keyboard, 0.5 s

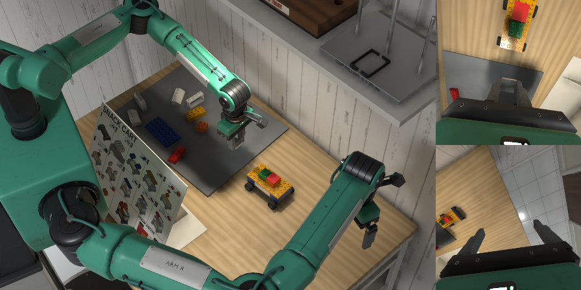R 237 1259 762, 0 100 0, 43 0 -90, 110. L -36 1440 1175, -1 100 0, -68 0 -73, 31. Base. Camera 1580, -5 78 63, 100 6 0

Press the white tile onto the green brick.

L> d72 f7 s69 e2 x31
